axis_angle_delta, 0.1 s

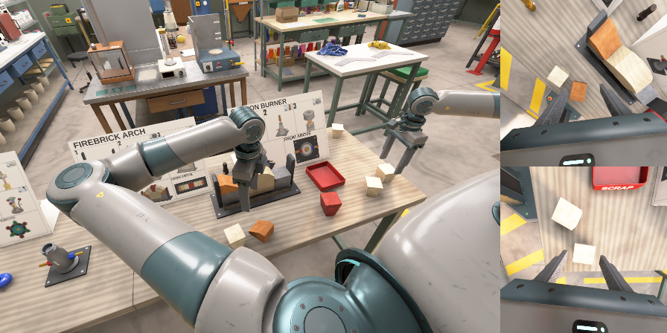R 442 -433 84, 0 0 -100, 97 -24 0, 80. L 478 146 148, 1 0 -100, 76 -65 0, 80. Base. Camera 51 313 693, 68 -28 -68, -41 -91 -4

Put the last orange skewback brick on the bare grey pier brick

right position: 0.0 0.0 0.0
left position: -4.3 -1.5 -3.0; rotation: -0.02 0.06 -1.00 11.5
base: 0.0 0.0 0.0
